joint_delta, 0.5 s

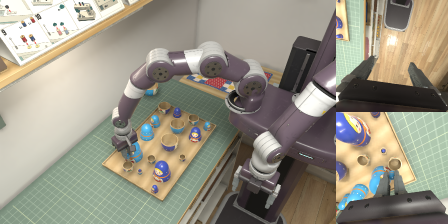R joints 54 60 23 70 0 27 54, 325 -555 94, -1 0 -100, 95 -31 -1, 16. L joints -37 26 9 113 0 31 37, 349 -29 299, 0 0 -100, 0 100 0, 94. Torso joints 880. Base. Camera 862 0 1071, -60 -39 -69, -55 84 0

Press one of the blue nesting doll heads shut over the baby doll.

R487474520531500472729494 B500500500
